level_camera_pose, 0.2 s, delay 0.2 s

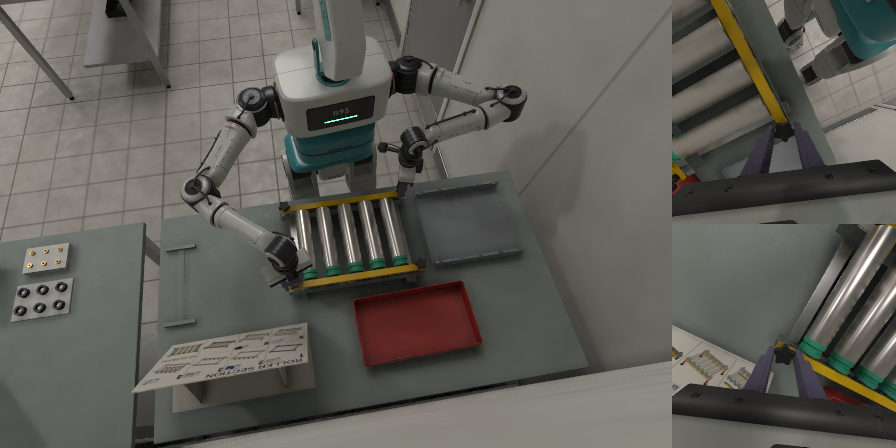R -139 1162 363, 0 100 0, 87 0 49, 35. L 212 1161 694, 1 100 0, 16 0 99, 36. Base. Camera 2127, -1 90 43, 100 1 0
R465791341500600500587500549035 L553790423501600500516500599036 B500500500

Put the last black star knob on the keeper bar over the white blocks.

R465791341500600500591500458026 L553790424500600501589499546000
